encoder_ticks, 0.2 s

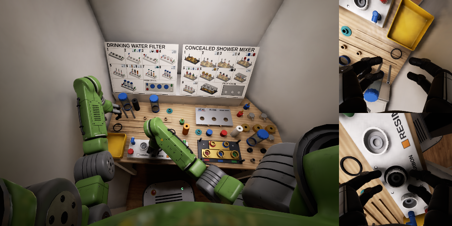R joints -39 -14 33 80 138 122 31, 355 27 44, -1 0 -100, -82 57 1, 55, tips 19 -35 134, 18 35 134, -18 34 133, -18 -38 135. L joints 9 -12 66 54 126 139 42, 499 269 170, -1 1 -100, -26 97 1, 52, tips 18 34 134, 18 -34 134, -18 -34 134, -18 34 134. Torso joints 830. Base. Camera 100 -7 841, 51 -6 -86, -12 -99 0
1602,1886,2425,2954,3618,3440,2405,55,19,-35,134,18,35,134,-18,34,133,-18,-38,135,2154,1913,2798,2662,3486,3628,2531,52,18,34,134,18,-34,134,-18,-34,134,-18,34,134,830,0,0,2048

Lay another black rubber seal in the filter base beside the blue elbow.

1624,1848,2497,2985,3551,3547,2344,53,19,-34,134,18,34,133,-18,34,133,-18,-34,134,2159,1963,2690,2647,3574,3490,2461,53,18,34,134,18,-34,134,-18,-34,134,-18,35,134,831,0,0,2048
